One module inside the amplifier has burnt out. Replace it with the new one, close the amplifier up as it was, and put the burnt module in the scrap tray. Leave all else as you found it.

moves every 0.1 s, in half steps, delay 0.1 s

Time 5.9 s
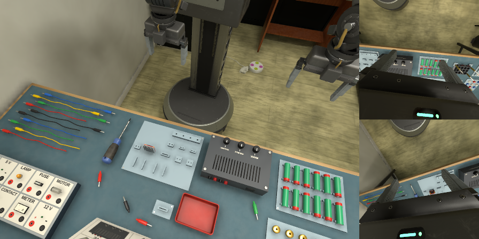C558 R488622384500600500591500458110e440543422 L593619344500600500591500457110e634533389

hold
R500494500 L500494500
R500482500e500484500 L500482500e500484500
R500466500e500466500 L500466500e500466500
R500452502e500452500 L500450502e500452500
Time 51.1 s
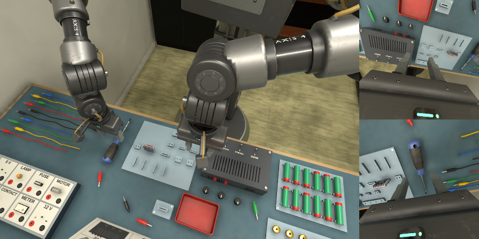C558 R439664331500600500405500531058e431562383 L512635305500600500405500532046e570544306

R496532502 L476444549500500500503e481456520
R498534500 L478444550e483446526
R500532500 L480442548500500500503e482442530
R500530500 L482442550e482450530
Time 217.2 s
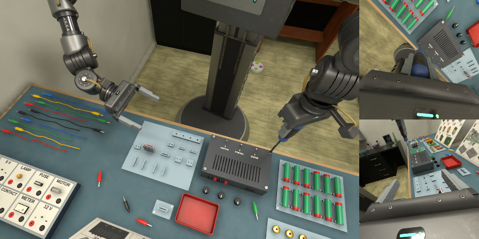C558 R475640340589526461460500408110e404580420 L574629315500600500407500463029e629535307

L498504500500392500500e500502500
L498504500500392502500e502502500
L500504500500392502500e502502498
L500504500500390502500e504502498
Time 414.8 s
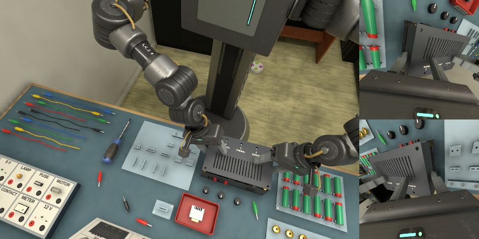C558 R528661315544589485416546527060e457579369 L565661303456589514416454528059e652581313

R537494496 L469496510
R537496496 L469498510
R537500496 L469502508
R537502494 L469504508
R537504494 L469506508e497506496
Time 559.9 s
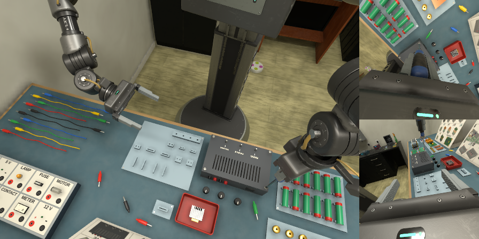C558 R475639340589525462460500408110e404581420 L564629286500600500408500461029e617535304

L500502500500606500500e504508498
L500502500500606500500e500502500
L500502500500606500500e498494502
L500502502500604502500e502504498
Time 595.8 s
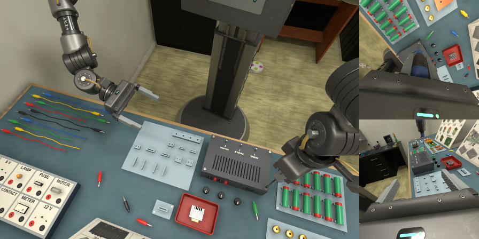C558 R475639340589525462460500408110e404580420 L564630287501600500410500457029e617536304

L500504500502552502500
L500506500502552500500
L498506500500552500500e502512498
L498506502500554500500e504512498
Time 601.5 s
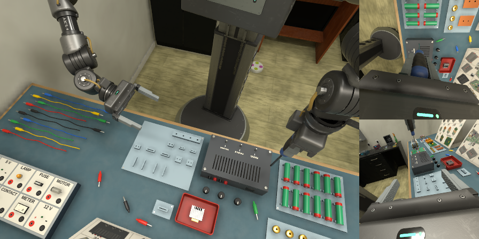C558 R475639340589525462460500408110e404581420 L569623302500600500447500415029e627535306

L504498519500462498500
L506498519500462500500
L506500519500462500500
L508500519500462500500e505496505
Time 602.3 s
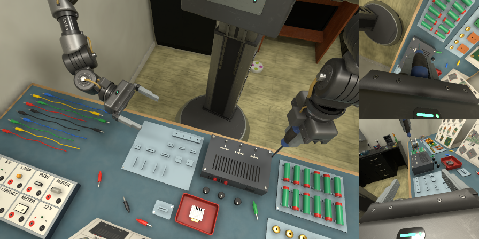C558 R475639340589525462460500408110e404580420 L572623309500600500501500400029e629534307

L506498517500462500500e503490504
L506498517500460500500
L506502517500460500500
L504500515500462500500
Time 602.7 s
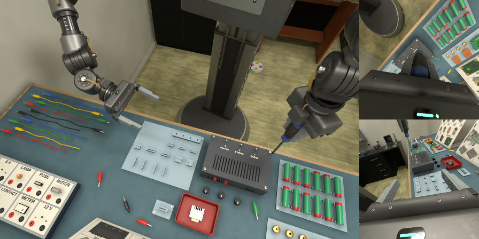C558 R475639340589525462461500408110e404581420 L573623313500600500528500404029e629532308

L502504514500462500500
L501506512500462500500
L501512508500462500500
L502512504500466500500
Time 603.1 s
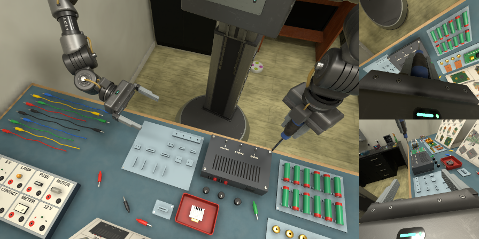C558 R475639340589525462460500408110e404581420 L573624315500600500552500415029e629533308

L502512502500472500500
L500510500500480500500
L500508500500486500500
L500504500500492500500
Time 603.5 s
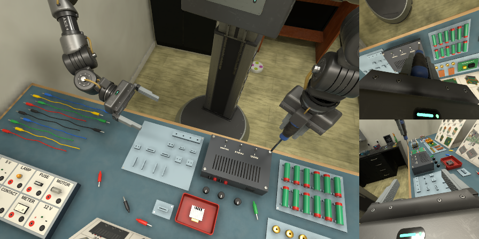C558 R475639340589525462460500408110e404581420 L573627315500600500566500425029e629534307

hold
hold
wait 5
L500504502
L500508504
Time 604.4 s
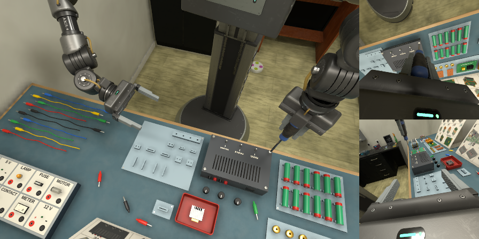C558 R475639340589525462460500408110e404581420 L573627315500600500568500427029e629535307

L500508504
L500508502
hold
L500504502502502500500
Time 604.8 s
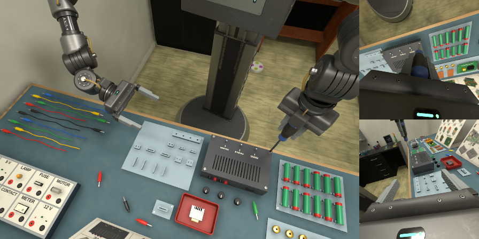C558 R475639340589525462460500408110e404581420 L573628316500600500568499427029e628536307

L500502500502520500500e500496502
L500502500502544500500e500496502
L500502502500574500500e502500500
L500502502500596500500e500502498
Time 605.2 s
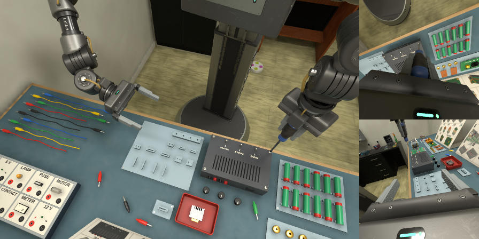C558 R475639340589525462460500408110e404581420 L573629316500600500558500418029e628535307

L500502502502610500500e500502498
L500504500502612500500e502502500
L500504500502612500500e502504500
L500504502502610500500e502504500
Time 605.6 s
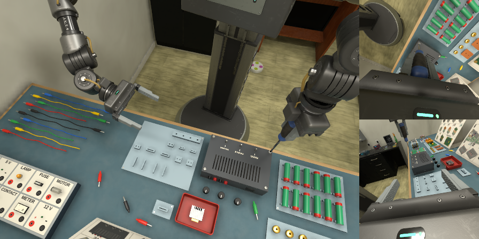C558 R475639340589525462460500408110e404581420 L573629316500600500492500400029e628535307

L498504502502610500500e500504498
L498504502502610500500e500504498
L500504502502612502500e504506498
L500504500502610502500e506506501
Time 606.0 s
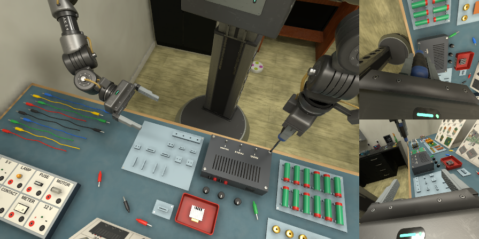C558 R475639340589525462460500408110e404581421 L573629316501600499433500426029e627535307

L500504500502612502500e506506501
L500504500502610500500e504506500
L500504502502610500500e504504500
L500502502502612500500e504504500
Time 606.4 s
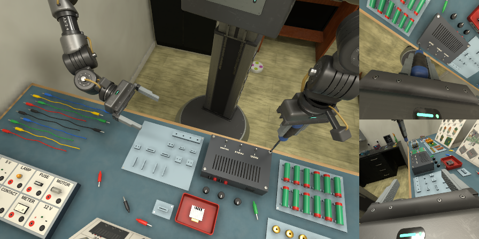C558 R475639340589525462460500408110e404581420 L573629316501600500400501502029e628536307

L500502502502612502500e504504498
L500502502502612502500e504504498
L500504502502610502500e504504498
L500504502502610500500e504506500
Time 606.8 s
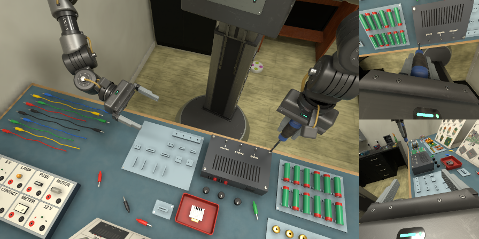C558 R475639340589525462460500408110e404580420 L573629316500600499429501570029e628536306

L500504502502610500500e504506500
L500504500502612500500e504504500
L500504500502610500500e504504500
L500504500502610500500e504504500
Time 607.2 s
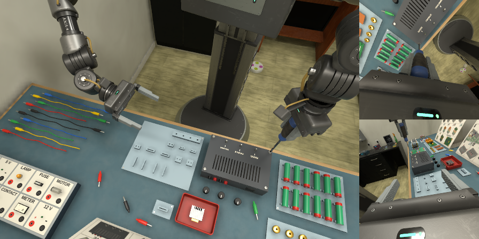C558 R475639340589525462460500408110e404581421 L573629316501600499497501600029e628536307

L500504500502612500500e504506500
L500502500502612500500e504504498
L500502500502612500500e504504498
L500502500502606500500e502502498
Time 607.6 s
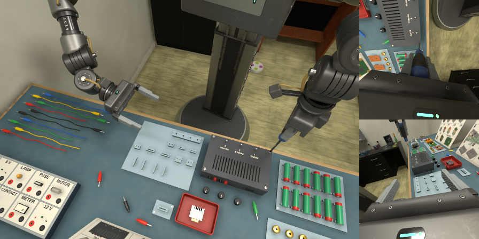C558 R475639340589525462460500408110e404581421 L573629316501600499566500575029e628536307

L500502502502588500500e502502500
L500502502502568500500e502502500
L500498502502538500500e502500500
L500494500502516500500
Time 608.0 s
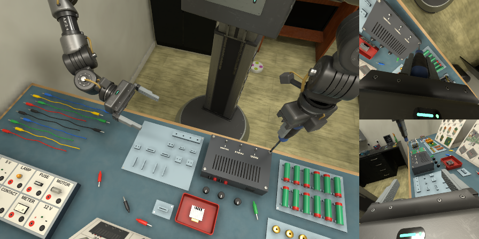C558 R475639340589525462460500408110e404581421 L573629316500600499597500523029e628536307

L500490502
L500488502500496500500
L500492502500478500500
L500496500500456500500
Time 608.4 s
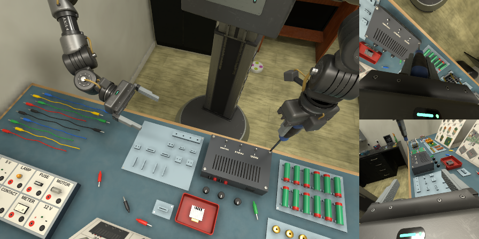C558 R475639340589525462460500408110e404581420 L573628316500600500599500517029e629536307

L500498498500428500500
L498498498500406500500e500496502
L498500500500396500500e498494502
L498498502498392500500e498494502
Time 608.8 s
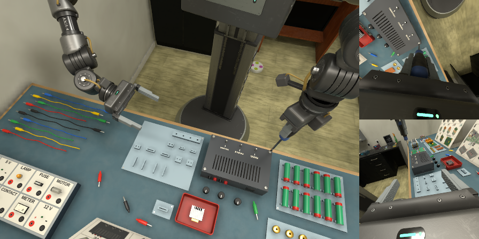C558 R475639339589525462460500408110e404581421 L573627315500600500582499557029e629536307

L500498502498394500500e502498500
L502498500500392500500e502498500
L502498500500392500500e502498500
L500498500500390500500e500498500
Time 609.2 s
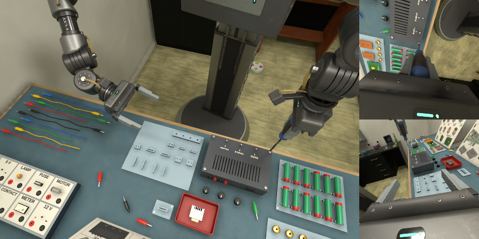C558 R475639340589525462460500408110e404581421 L573627316500600500523500597029e629535307

L500500502500390500500
L500498500500390500500
L500500500500392500500e500498500
L500500500498392500500e498494502
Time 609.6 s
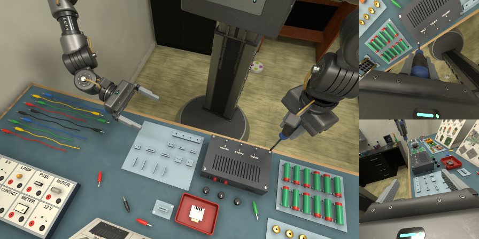C558 R475639340589525462460500408110e404581420 L573627316500600500451500587029e629535307

L500500500498392500500e498494502
L502498502500392500500e500498500
L500498500500392500500e502498500
L502500500500392500500
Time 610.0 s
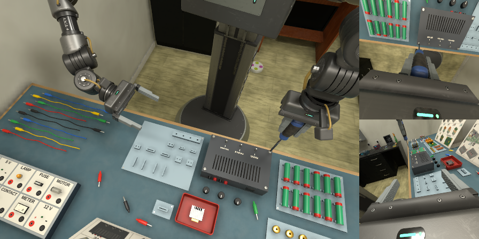C558 R475639340589525462460500408110e404581421 L573627316500600500405500531029e629534307

L502500500500390500500
L500498500500392500500e500496500
L502500500500392500500e498496500
L500500500500392500500e498496500
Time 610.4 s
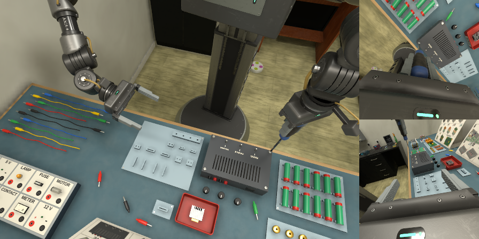C558 R475639339589525462460500408110e404581421 L574627316500600500409500459029e629535307

L500500500500390500500
L500502500500390500500
L500500500500392500500e500500500
L500500500500396500500e500496500
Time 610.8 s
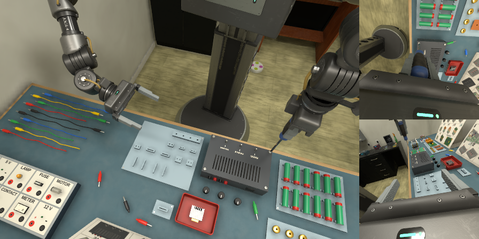C558 R475639340589525462460500408110e404581421 L574627315500600500461500408029e629535307

L500498502500414500500e500496500
L500498502500436500500e500498500
L500500502500464500500e502498500
hold
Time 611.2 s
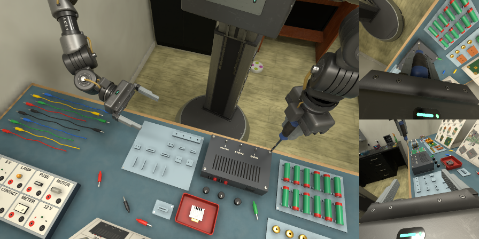C558 R475639340589525462460500408110e404581421 L574627316500600500520500402029e629534307

L500500500500496500500
hold
hold
hold
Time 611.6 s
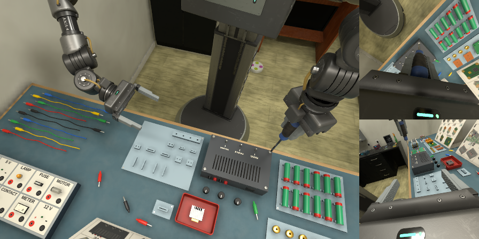C558 R475639340589525462460500408110e404581421 L574627316500600500527500404029e629534307

L500504502
L500508502
L500510500
L498508500
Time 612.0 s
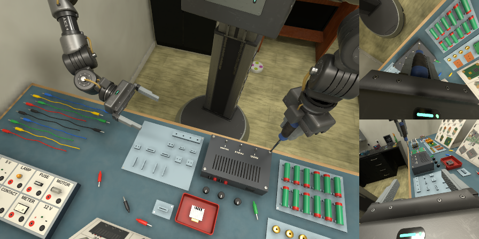C558 R475639340589525462460500408110e404581421 L574628316500600500527500404029e628535307

L500506500
L500504500500504500500
L502504500502520500500
L500504498502544500500
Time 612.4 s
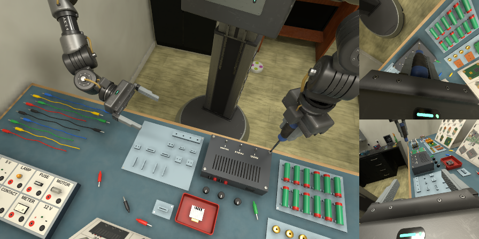C558 R475639340589525462460500408110e404581421 L573629316500600500525499403029e628535307

L500504498502572500500
L500504500500594500500e500500500
L500502500500606502500e500498500
L500502500500610502500
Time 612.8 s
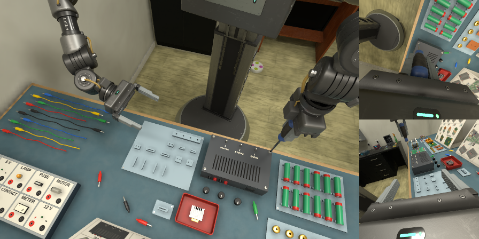C558 R475639340589525462461500408110e404581421 L573629316500600500475500403029e628536307

L500502500500610500500
L500502500500610500500
L500502500500608500500e500500502
L500504500500608500500e502498502
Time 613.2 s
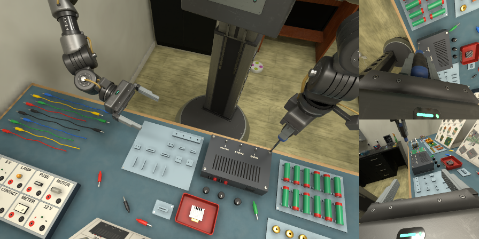C558 R475639340589525462461500408110e404580420 L573629316501600500416500446029e628536306

L500502500500610502500e502500502
L500502500500610502500e502502498
L500502500500608502500e502502498
L500502500500608500500e502504500
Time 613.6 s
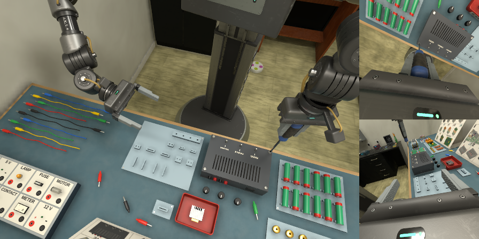C558 R475639340589525462460500408110e404580420 L573629316500600500402500518029e628536307

L498502500500608500500e502504502
L500502500500610500500e502504500
L500502500502608502500e504502498
L502504500502608502500e506504499
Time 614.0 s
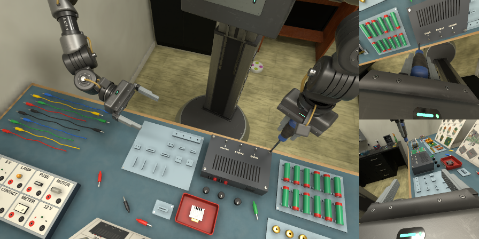C558 R474639340589525462460500408110e404581421 L573629316501600500439501579029e628536307

L500502502502610502500e504504500
L500502502500610500500e502504502
L498502502500608500500e500502500
L500502502502608500500e502502500
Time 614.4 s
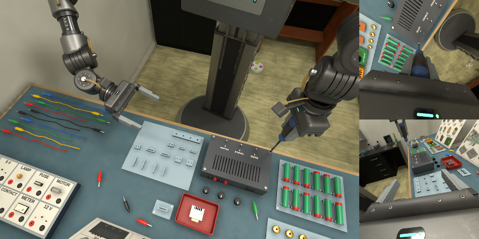C558 R475639340589525462460500408110e404581420 L573629316500600499509501600029e628536307

L500502502502610500500e502502498
L502502500502608500500e504504500
L502500500502608500500e506504501
L502500500502604500500e506502501
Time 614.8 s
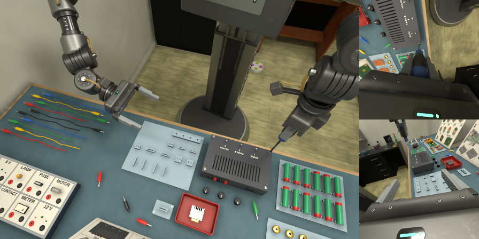C558 R475639340589525462460500408110e404581421 L573629316500600499574500567029e628536307

L500500500502586500500e502500500
L500500500502564500500
L500496502500536500500
L500490502500516500500
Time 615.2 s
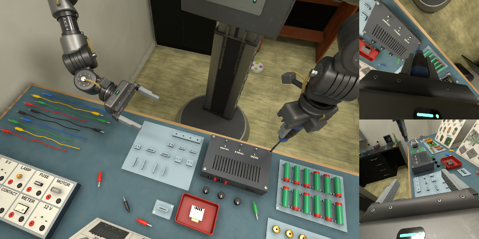C558 R475639340589525462460500408110e404581421 L574629315500600500597500523029e629536307

L498488502
L498488502502496500500
L498494500500478500500
L500496500500456500500
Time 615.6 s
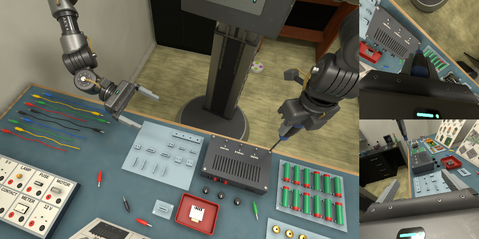C558 R475639340589525462460500408110e404581421 L573627316500600501598500518029e629536307

L500500500500428500500
L502498500500406500500e500496502
L500500500500396500500e498494502
L500498500500394500500e498494502
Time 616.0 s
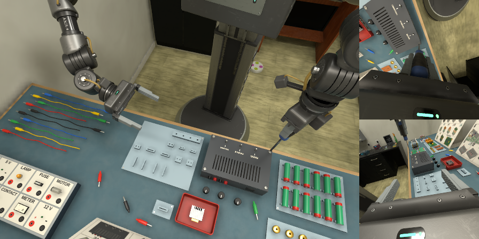C558 R475639340589525462460500408110e404581421 L573627316500600500577500564029e629536307

L500500500500392500500
L502500498500390500500
L502500500500390500500
L500498502500390500500e498496502
